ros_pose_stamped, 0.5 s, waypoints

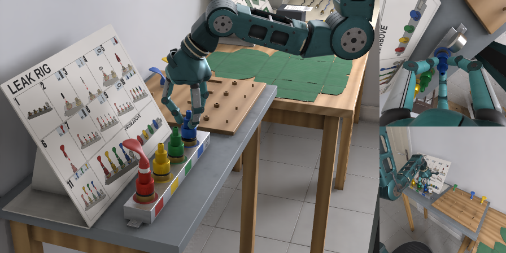R 402 34 79, 0 0 -100, -100 7 0, 23, tips 0 -18 153, 17 10 152, -18 10 152. Base. Camera 262 1167 605, 11 -90 -43, -99 -12 0
pose: {position: {x: 0.4023, y: 0.0341, z: 0.0791}, orientation: {x: 0.683, y: -0.730, z: -0.001, w: 0.000}}
gripper: {position: 0.0226}
thumb: {thumb_x: 0.0000, thumb_y: -0.0183, thumb_z: 0.1527}
index: {index_x: 0.0171, index_y: 0.0099, index_z: 0.1522}
middle: {middle_x: -0.0180, middle_y: 0.0104, middle_z: 0.1523}
base: {forward: 0.0000, left: 0.0000, turn_left: 0.000}

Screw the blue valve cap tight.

pose: {position: {x: 0.4023, y: 0.0340, z: 0.0792}, orientation: {x: 0.683, y: -0.730, z: -0.001, w: 0.000}}
gripper: {position: 0.0032}
thumb: {thumb_x: 0.0000, thumb_y: -0.0041, thumb_z: 0.1474}
index: {index_x: 0.0026, index_y: 0.0017, index_z: 0.1452}
middle: {middle_x: -0.0032, middle_y: 0.0020, middle_z: 0.1452}
base: {forward: -0.0001, left: 0.0000, turn_left: 0.000}
